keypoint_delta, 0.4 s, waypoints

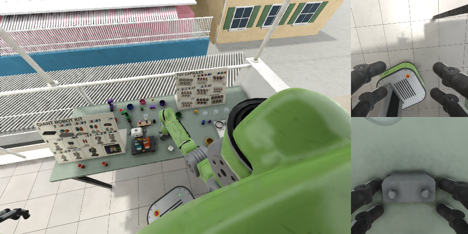R -46 835 418, 0 100 0, 99 0 16, 69, tips 18 -43 147, 18 43 146, -18 43 147, -18 -42 147. L -592 622 -69, 1 100 0, -6 0 100, 57, tips 19 36 147, 18 -37 146, -18 -37 147, -18 36 147. Base. Camera 853, 0 82 58, 100 0 0

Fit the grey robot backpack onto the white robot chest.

R499500501522500503479500496t500512500i500488500m500488500r500512500 L500500501500500504501500495i500500500m500500500r500500500 B500500500
